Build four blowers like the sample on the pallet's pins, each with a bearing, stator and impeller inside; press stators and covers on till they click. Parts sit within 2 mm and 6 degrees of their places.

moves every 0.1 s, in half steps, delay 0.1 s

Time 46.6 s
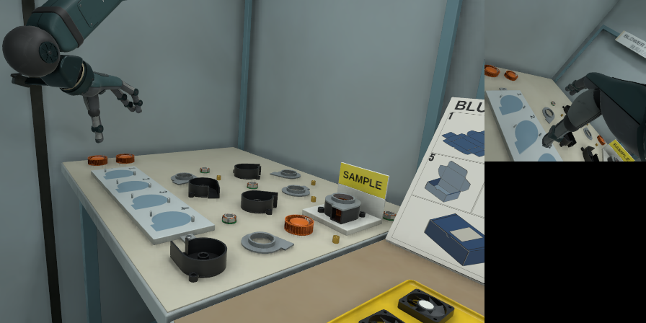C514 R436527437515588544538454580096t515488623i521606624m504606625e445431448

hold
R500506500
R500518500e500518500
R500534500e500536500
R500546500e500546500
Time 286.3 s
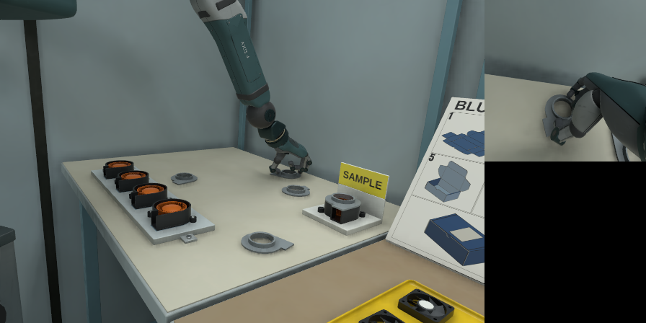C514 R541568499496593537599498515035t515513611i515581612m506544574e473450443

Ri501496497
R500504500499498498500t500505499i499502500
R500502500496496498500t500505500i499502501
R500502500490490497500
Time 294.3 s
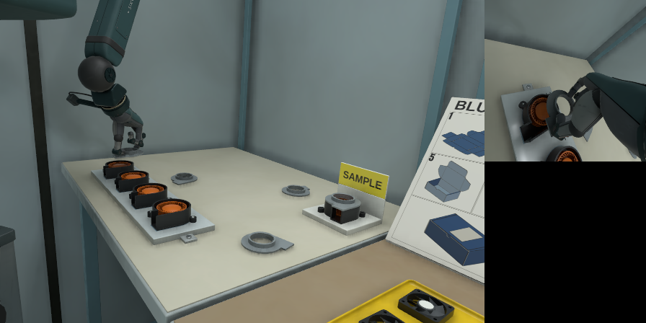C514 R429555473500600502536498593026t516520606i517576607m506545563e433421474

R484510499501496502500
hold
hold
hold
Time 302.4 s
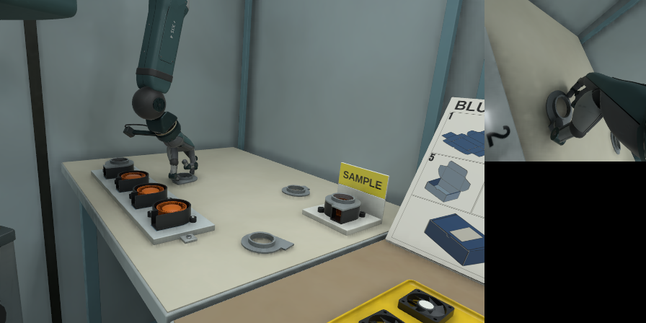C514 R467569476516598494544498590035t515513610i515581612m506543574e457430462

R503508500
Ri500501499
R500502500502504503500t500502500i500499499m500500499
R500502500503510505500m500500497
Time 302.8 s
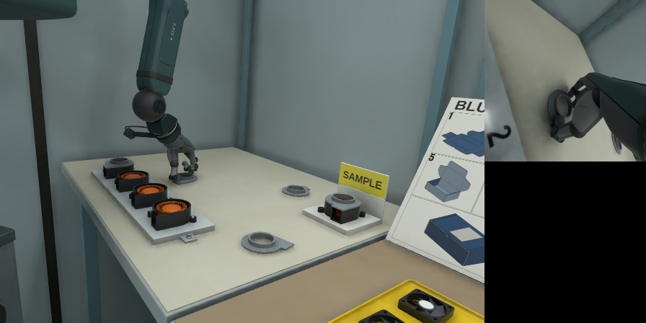C514 R467570476516599494544498590029t516517607i516578608m506543574e458431462

R502500499505516511500t500502500i500497500
R502500499508522514500m500500497
R502502499509522513500m500500497
R502502499508520511500i500497499
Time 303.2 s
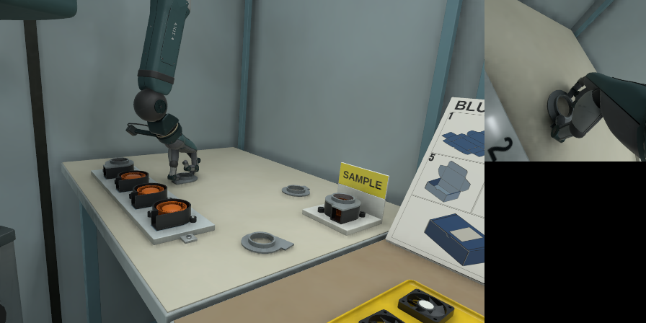C514 R467570476507600497556498583028t515517607i516577608m506543571e458430461

R500500500506514508500
R500500500503508505500
R500502500502504503500
hold
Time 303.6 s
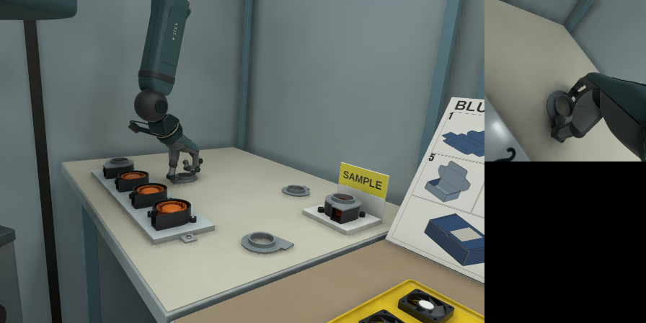C514 R467570476502600501563498577028t515517607i516577607m506543569e459430461

hold
R500500500i500498500
R500498500t500501500i500499500
Rt500499500i500501500
R500498500t499497501i499503502
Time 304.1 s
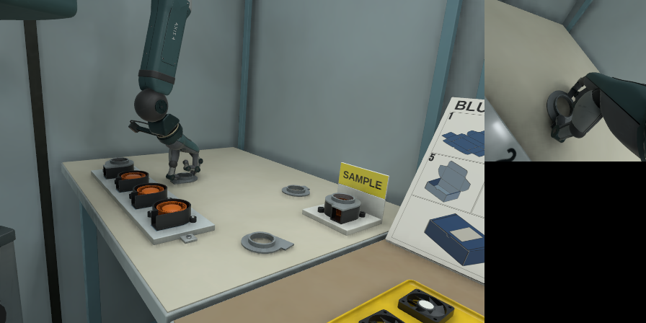C514 R467570476501600501564499577028t515517607i516577608m506543569e459430461

R501488502
R502480503
R507484507t500499501m500500502
R511492512500502500500t501499501m500500504
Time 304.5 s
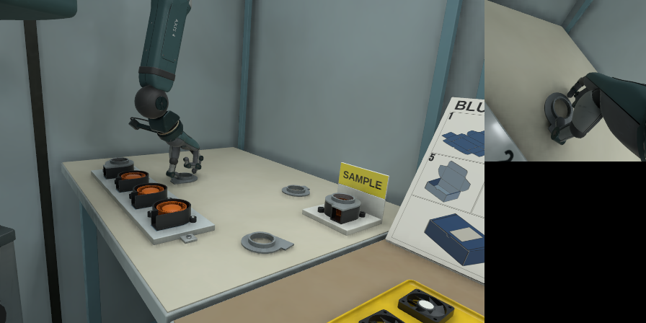C514 R467567476501600501564498577032t514515608i515580610m506543569e459428460

R510496510m500500504
R503500505500500500500t501500500
R500500500m500500502
hold
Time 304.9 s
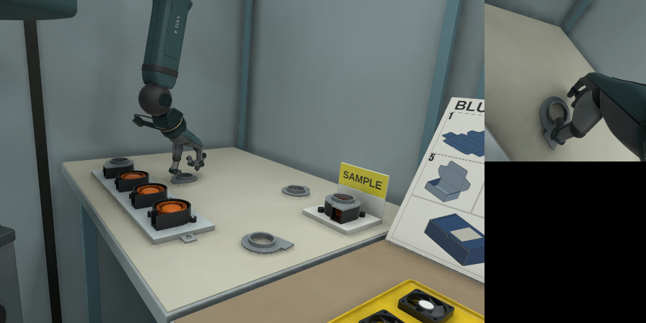C514 R469566478501600501564498577033t515514609i515580610m506543573e459427460

hold
hold
R495498493t500498502i500501502
R489496488
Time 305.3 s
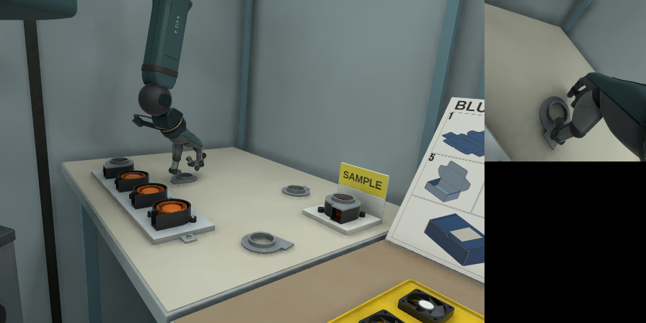C514 R468566478501600501564498577033t515514609i515580610m506543574e459427460

R490504490
R495512493t500500501
R499514498
R500512500
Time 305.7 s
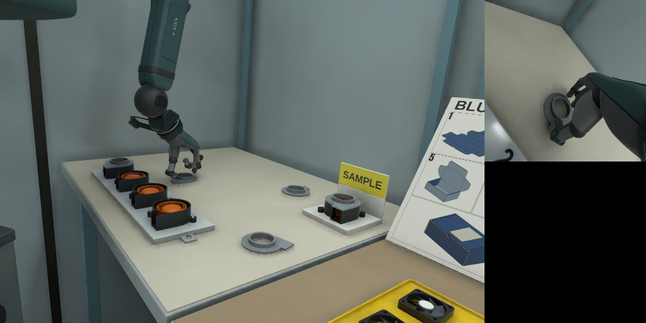C514 R467568476501600501564498577035t515512611i515581612m506543574e459428460

R500508500
hold
hold
R500508500t501505496i501495496
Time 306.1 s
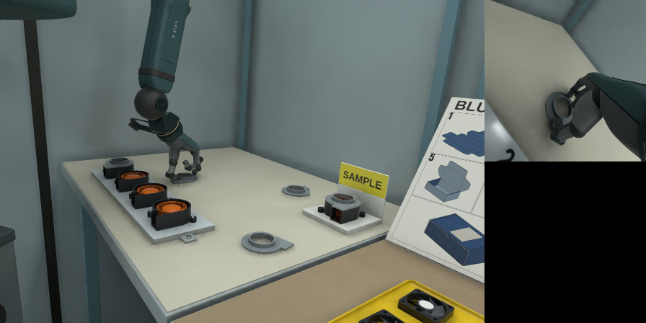C514 R467569476501600501564498577035t515513611i515581612m506543574e459429460

R500512500
Ri501496497
Rt500505499i499502501
Rt500502500i500499500m500500499
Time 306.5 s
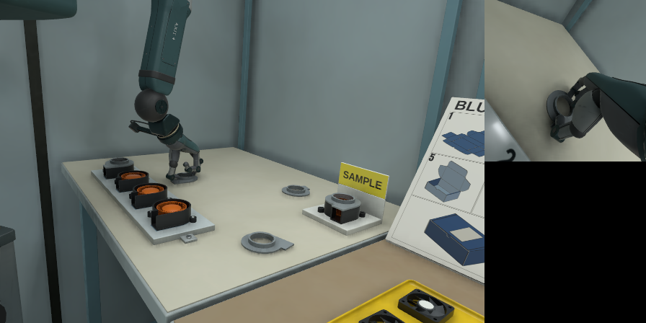C514 R467570476501600501564498577028t516517606i516577608m506543574e459430460

Rm500500497
Ri500498499
Rm500500497
Rt500503500i500497499m500500497
Rt501505499i501495498m500500497
R500500500t501506499i501493498m500500497
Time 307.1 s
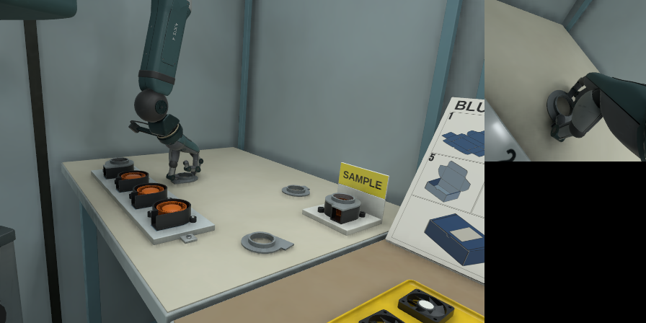C514 R467570476501600501564498577028t516518606i516577607m506543570e459431460

R500488500m500500497
R500470500t500506499m500500497
R499446498t500507499m500500497
R494430495i501494499
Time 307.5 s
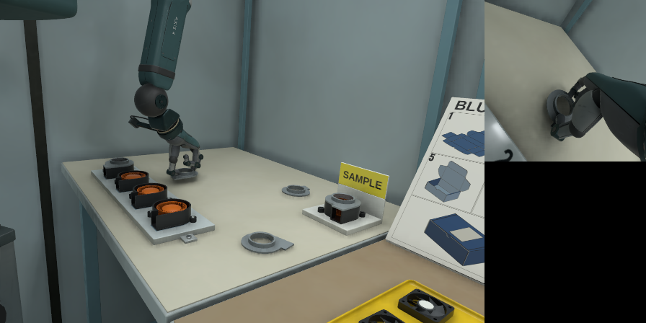C514 R467566476501600501564498577026t516519606i516576607m506543566e459428460

R476432477m500501498
R458446459500498500500
R443470445
R433490435500498500500
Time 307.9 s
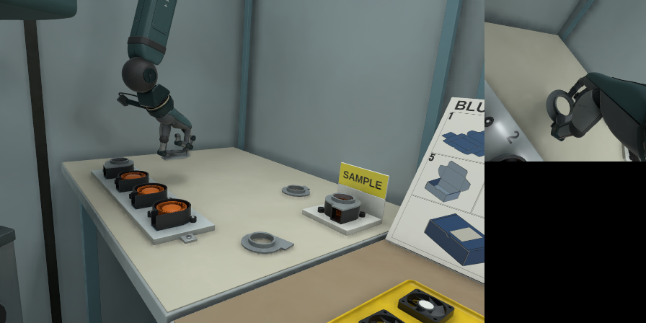C514 R461552470502600502563498577026t516519606i516577607m506544563e457415459

R431502431500496500500
R432510433498496501500
R442522443498496501500
R456530455500496500500
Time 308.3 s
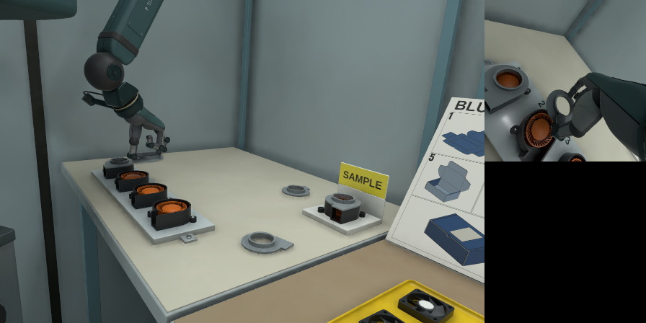C514 R446553455501600501561498579026t516519606i516577607m506544563e456421461

R472526471
R484518484
R493510493
hold
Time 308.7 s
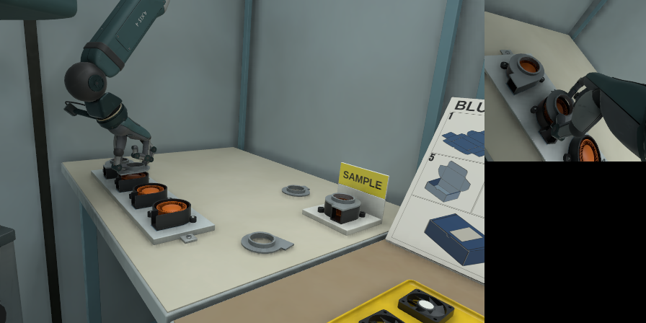C514 R441558450501600502560498580026t516519607i516577607m506544563e456432463

hold
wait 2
R499504498498500501500
R499508496497500502500
R500510497
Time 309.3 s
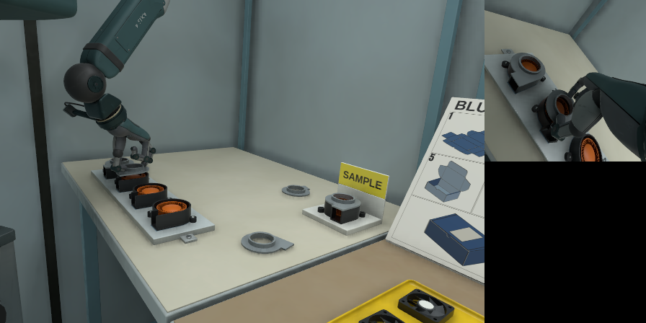C514 R440558449501600501560499580026t516519607i516577607m506544563e456433463

R502508499
hold
R500502500
hold
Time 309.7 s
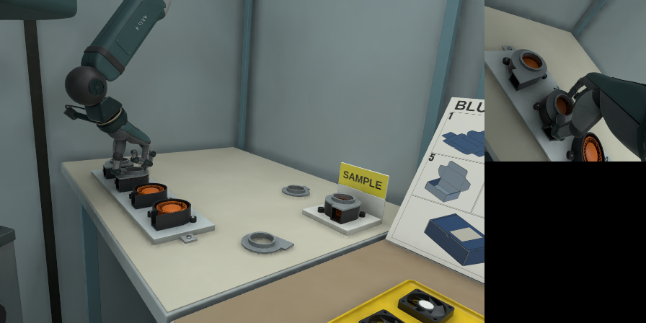C514 R441560449500600500560500580026t516519607i516577607m506544563e456434463

hold
R500498500t501505499i501495499m500501499
Rt500502500i500498500m500501500
R500498500t499499500i500501500m500499500
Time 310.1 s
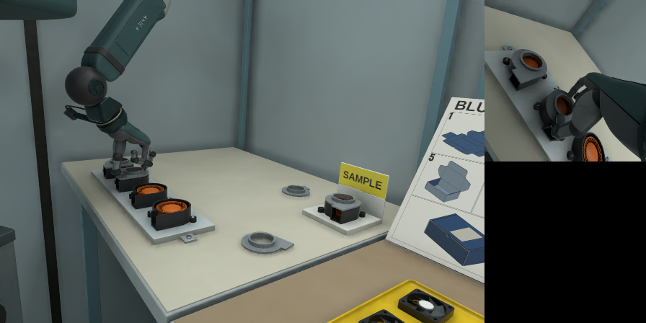C514 R440560449500600500560500580027t516519607i516577607m506545563e456434463

R500498500t499497501i499503502m500499501
R500492500
R500486500
R503486505t500498501m500500503
